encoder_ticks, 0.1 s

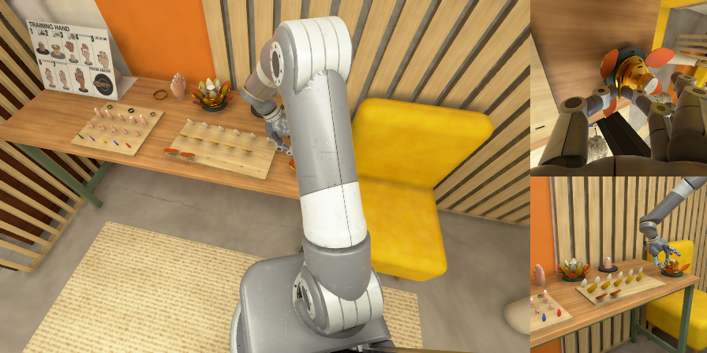R joints -4 39 3 98 -54 79 119, 559 -76 83, -25 -49 -83, -36 -75 55, 3, tips 0 -14 175, 30 95 177, 0 12 178, -30 99 175. Torso joints 659. Base. Head -10 56. Camera 10 144 771, 55 -10 -83, -17 -98 0
2002,2493,2077,3164,1431,2942,3405,3,0,-14,175,30,95,177,0,12,178,-30,99,175,659,0,0,2048,1934,2684

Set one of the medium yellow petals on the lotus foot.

2002,2493,2077,3164,1431,2942,3405,15,0,-20,175,30,112,168,0,18,178,-30,114,166,659,0,0,2048,1933,2684
